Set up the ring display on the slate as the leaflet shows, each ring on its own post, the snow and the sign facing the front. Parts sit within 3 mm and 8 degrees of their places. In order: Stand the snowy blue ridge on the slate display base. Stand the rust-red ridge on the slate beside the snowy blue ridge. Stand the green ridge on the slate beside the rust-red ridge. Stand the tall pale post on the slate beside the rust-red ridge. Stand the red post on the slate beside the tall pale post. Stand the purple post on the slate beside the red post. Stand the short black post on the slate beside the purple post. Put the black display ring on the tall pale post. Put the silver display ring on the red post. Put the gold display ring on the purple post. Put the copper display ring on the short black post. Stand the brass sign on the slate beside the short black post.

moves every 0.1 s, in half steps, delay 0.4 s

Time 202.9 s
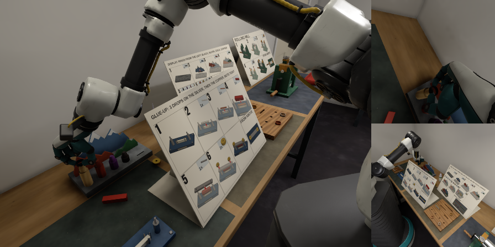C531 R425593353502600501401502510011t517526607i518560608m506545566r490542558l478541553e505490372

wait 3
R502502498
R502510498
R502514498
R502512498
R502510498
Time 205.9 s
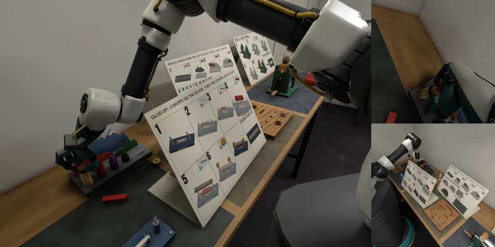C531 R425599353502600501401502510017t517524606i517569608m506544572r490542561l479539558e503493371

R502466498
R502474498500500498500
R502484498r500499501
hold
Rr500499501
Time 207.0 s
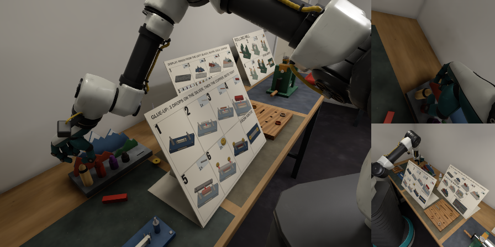C531 R425592353503600501401503510016t517525606i517569608m506543574r490540566l478540559e506488372

R515418536494512507500
R520424545494514507500
R521438545494514509500
R521452539494514509500
R517466526494510509500
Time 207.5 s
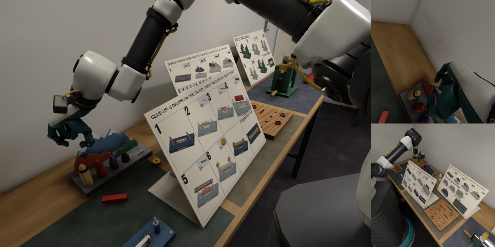C531 R426578357500600500401500514019t517523606i517571608m506543574r490540566l478540559e512483376

R514476513496506507500
R509488504
hold
hold
hold
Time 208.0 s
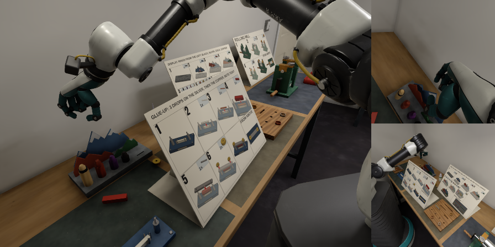C531 R431565367491599494404493525019t517523606i517571608m506543574r490540566l478540559e529487393

hold
hold
B500500496
B500500487
B500500477
B500500469
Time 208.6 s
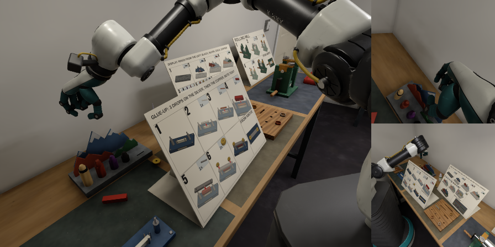C531 R431565367491599494404493526019t517523606i517571608m506543574r490540566l478540559e530488393

B500499460
B500499452
B500500445
B500500438
B500499432
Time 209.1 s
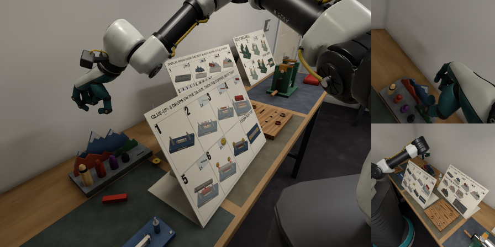C531 R438565378490599495406493533019t517523606i517571608m506543574r490540566l478540559e540488398

B500499427
B500500423
B500500421
B500499420
B500499420
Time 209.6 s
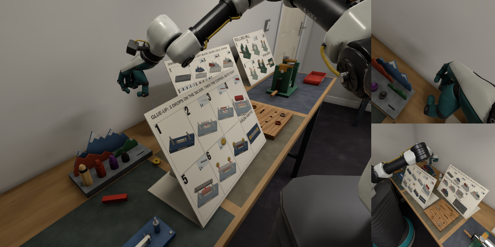C531 R463565409489599497416493554019t517523606i517571608m506543574r490540566l478540559e568488404

B500500420
B500500422
B500499424
B500499429
R500496498 B500499435
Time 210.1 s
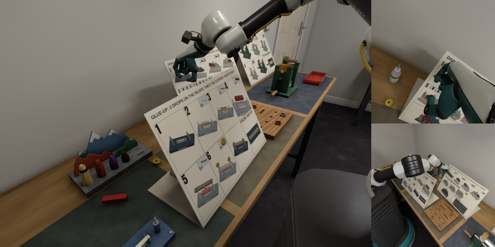C531 R506565439489599500436493576019t517523606i517571608m506543574r490540566l478540559e605488403

B500500440
B500500446
B500500454
B500499461
B500499470
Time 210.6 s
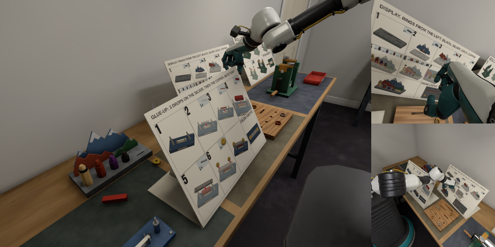C531 R550565454489599503459493591019t517523606i517571608m506543574r490540566l478540559e635488392

B500500479
B500500489
hold
hold
hold
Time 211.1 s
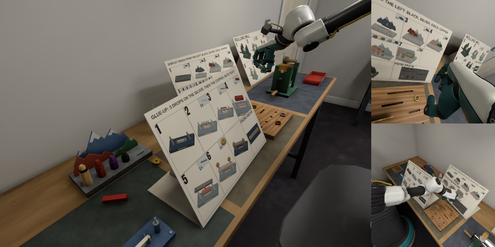C531 R576565456490599505473492596019t517523606i517571608m506543574r490540566l478540559e649488384

hold
hold
R507516493498504498500
R518538491496508497500
R529562487495510497500
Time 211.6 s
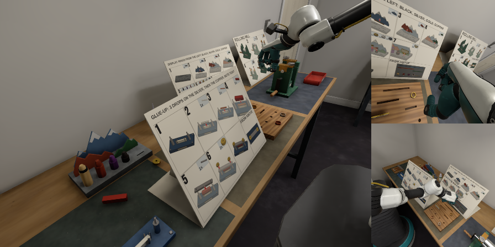C531 R578565456490599505475493596019t517523606i517571608m506543574r490540566l478540559e650488384

R538578483495514495500
R545586479495516493500
R548584475495518493500
R551582471497518493500
R549578467497518495500
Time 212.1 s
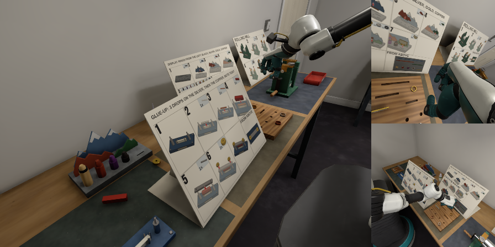C531 R582575455493600503480496598019t517523606i517571608m506543574r490540566l478540559e651492385

R547568469499518496500
R540556471499516496500
R527540479501510496500
R515528487500506498500
R507514493
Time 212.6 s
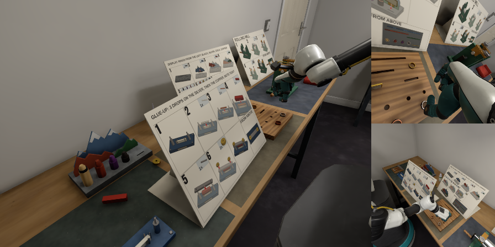C531 R597598447498600500497500600019t517523606i517571608m506543574r490540566l478540559e660511385

hold
R498498498
hold
hold
R498508500
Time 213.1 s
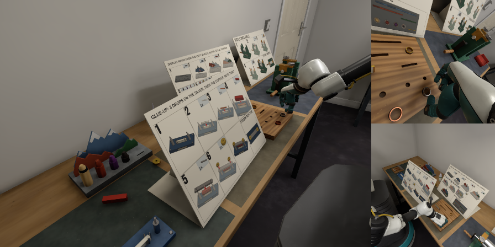C531 R601605445500600500503500600019t517523606i517571608m506543574r490540566l478540559e662515385

R498520502
R498524500
R496522499
R498516498
R498510498
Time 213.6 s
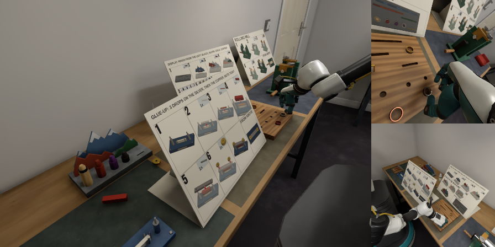C531 R601607445500600500503500600019t517523606i517571608m506543574r490540566l478540559e661514386

hold
hold
R500498498
hold
hold
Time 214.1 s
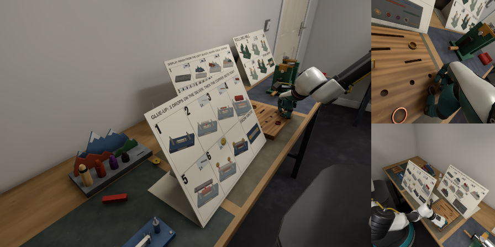C531 R601612445500600500503500600019t517523606i517571608m506543574r490540566l478540559e655512389

hold
hold
R500496498
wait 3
R498498498
R498500498
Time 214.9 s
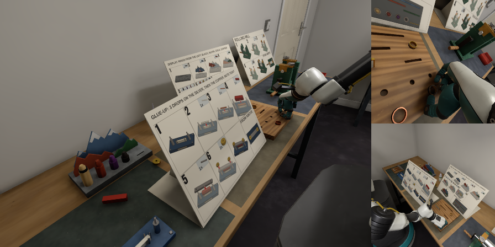C531 R601612445500600500503500600019t517523606i517571608m506543574r490540566l478540559e655512389

R500502498
R500502498
R500502498t501505500i500495500
R498500498i500496501
Ri500496501
R498498498i500496501
Ri500496501
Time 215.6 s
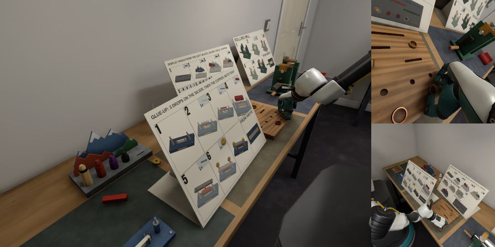C531 R601613445500600500503500600019t517523606i517571607m506543574r490540566l478540559e655512389

Rt500497500i501495500
Ri500495500
hold
Ri500496500
Rt500502500i500499500
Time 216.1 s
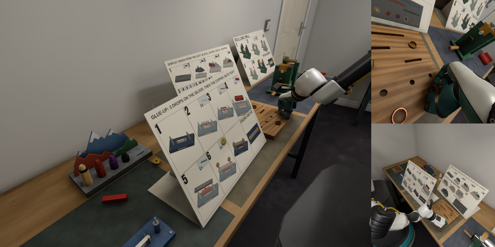C531 R601613445500600500503500600011t518528606i518564608m506543574r490540566l478540559e655512389

Rt500505499i500498499m500500497r500500498l500500498
Rr500500497
R500494498t500504499i501496499m500500497l501500497
R500488498m500500497r500500497
R498482498m500500497r500500497l501501498
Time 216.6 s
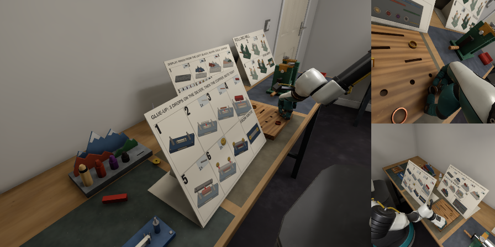C531 R601613445500600500503500600011t517525606i518560607m506543574r490540566l478540559e655512389

R498478498m500500497l500500498
R498478498m500500497r500500497l500500498
R498480498
R498486498m500500497r499501498l500501498
hold
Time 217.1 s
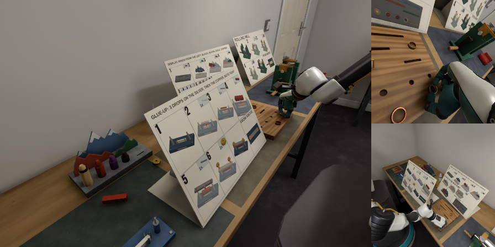C531 R601612445500600500503500600009t518529607i518562608m506543569r491540561l479540556e656512388

R498496498
Rt500501499m500501499r500502499
hold
R493486503500498500500
R484466509500494500500
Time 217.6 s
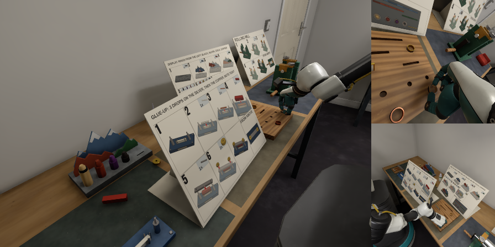C531 R601608445500600500503500600009t518529607i518562608m507544565r490541558l478541553e659513387

R470444518502488502500
R454428525501482504500
R445418530503478505500
R441410529505476505500
R440406525505476505500
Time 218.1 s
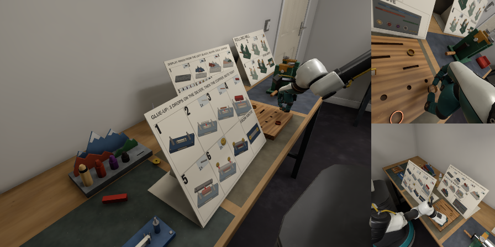C531 R599604446499600500500500600009t518529607i518562608m507544564r490543557l478541552e659512387

R443404519505476503500
R449410512508478502500
R454418507508482502500
R465434503506486501500
R476452499504490501500
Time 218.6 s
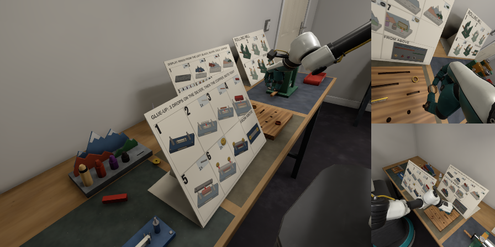C531 R583580454495600503478496597009t518529607i518562608m507544564r490543557l478541552e651496387

R484468499502494500500
hold
R498494498
hold
hold
